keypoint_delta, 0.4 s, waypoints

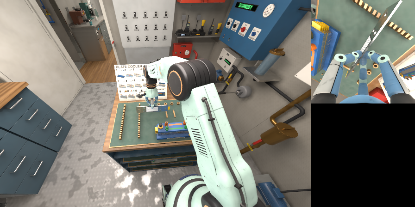R -24 568 479, 2 98 -21, -9 21 97, 1, tips 0 -11 147, 6 4 146, -6 4 146. Base. Head -5 49. Camera 680, 0 75 66, 100 0 0

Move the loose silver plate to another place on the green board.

R589510522505489475506492465t500511494i489493493m511493493 B500500500
